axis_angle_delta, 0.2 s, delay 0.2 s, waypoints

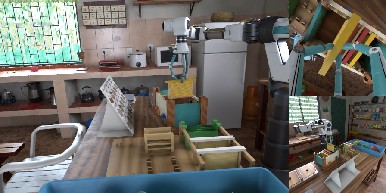R 393 -338 264, 3 1 -100, -21 -98 -2, 19, tips 0 -16 200, 13 9 200, -13 10 199. Base. Camera 1018 672 496, -36 -90 -26, -92 38 -4

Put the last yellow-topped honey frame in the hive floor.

position: -0.1 -0.1 -6.9; rotation: -0.52 0.85 -0.10 1.9; gripper: 0.4; thumb: 0.0 2.0 -0.7; index: -0.7 -1.4 -0.4; middle: 0.7 -1.4 -0.4
base: 0.0 0.0 0.0
